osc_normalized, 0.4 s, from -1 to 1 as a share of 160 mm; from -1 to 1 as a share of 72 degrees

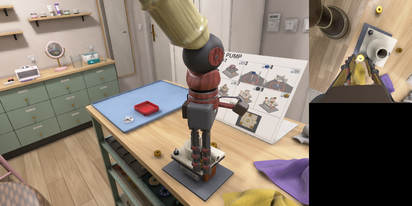R 538 -125 99, 1 0 -100, 91 42 0, 32. Camera 209 -385 466, 54 73 -42, 77 -63 -11

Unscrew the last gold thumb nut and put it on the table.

[-0.049, 0.008, 0.002, 0.007, -0.003, -0.701, 0.51]
